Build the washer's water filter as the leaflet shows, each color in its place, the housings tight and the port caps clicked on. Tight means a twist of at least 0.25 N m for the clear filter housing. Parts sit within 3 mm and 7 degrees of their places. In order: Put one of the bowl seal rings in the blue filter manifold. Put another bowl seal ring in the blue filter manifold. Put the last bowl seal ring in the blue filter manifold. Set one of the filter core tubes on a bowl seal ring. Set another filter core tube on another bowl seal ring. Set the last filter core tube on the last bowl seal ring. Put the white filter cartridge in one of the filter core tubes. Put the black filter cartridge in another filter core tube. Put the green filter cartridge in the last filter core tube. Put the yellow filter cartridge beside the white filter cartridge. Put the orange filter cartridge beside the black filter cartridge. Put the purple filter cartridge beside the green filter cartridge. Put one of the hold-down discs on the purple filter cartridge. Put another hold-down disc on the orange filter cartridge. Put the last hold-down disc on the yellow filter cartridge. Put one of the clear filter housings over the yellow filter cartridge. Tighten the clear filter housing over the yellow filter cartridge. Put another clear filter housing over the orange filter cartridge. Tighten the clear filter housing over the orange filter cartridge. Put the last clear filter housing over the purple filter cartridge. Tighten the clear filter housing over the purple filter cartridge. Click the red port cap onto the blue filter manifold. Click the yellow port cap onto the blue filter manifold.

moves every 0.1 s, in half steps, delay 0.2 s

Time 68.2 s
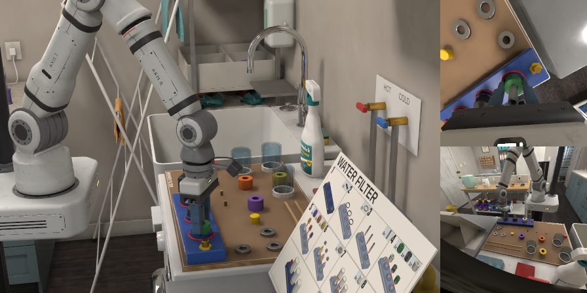C519 R482666578500600500465500406039e431535605

R500496500
R500482500
R500462500
R500434500
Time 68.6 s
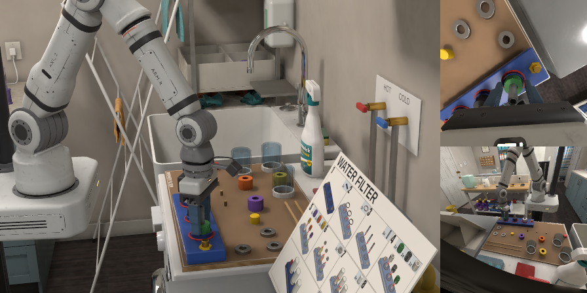C519 R482665577500600500465500406048e430534605

R500418500
R500426500
R501448504500500500505
R510474520
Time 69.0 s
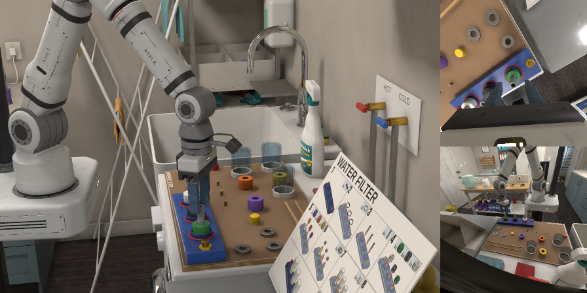C519 R482649577501600500465500406048e422529610

R525492540500502500500
R541500568500504500497
R553500592500506500500
R560498606500510500500
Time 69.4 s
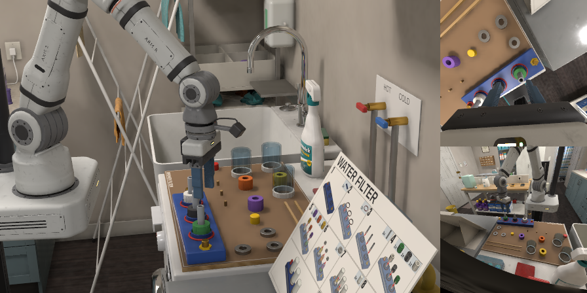C519 R488646586501600500464500407052e422528614

R562498608502512500500
R564500607502514500500
R564502607502516500500
R564502609500516500500
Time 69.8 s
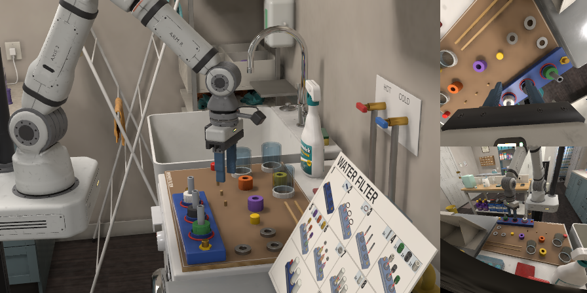C519 R501646609500600499456499410050e429530623

R564500609500518498500
R562500606502518498500
R563500604502516498500
R562500606502514500500
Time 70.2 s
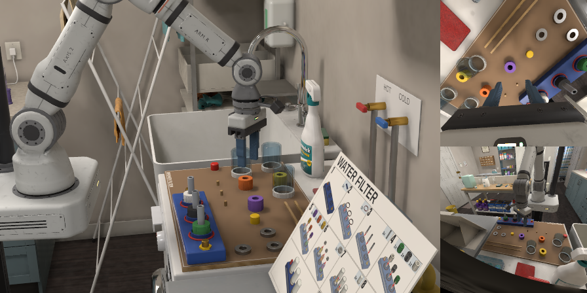C519 R514646633500600499445499417050e438535632

R562500608500512500500
R561504604500508498500
R556512595502506498500
R541532568502504498500
